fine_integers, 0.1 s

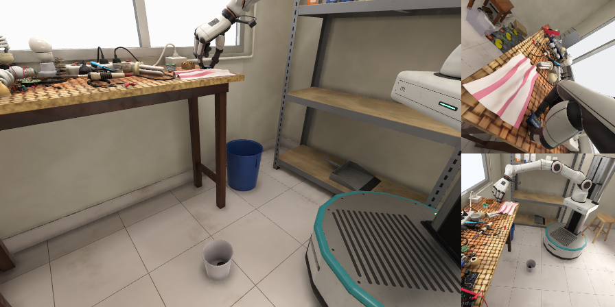R 789 -436 772, 22 -27 -94, 79 61 1, 12, tips 21 42 177, 22 89 179, 9 62 105, -14 57 94, -31 56 84. Camera 579 592 899, 8 -88 -48, -99 -10 2
78881,-43623,77219,12427,25284,-2076,1175,2073,4245,17691,2178,8937,17870,880,6163,10513,-1436,5718,9368,-3079,5579,8423

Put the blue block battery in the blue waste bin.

78898,-43600,77164,12426,25281,-2048,0,2128,4786,17649,2228,8375,17827,869,6169,10531,-1442,5726,9390,-3043,5579,8421
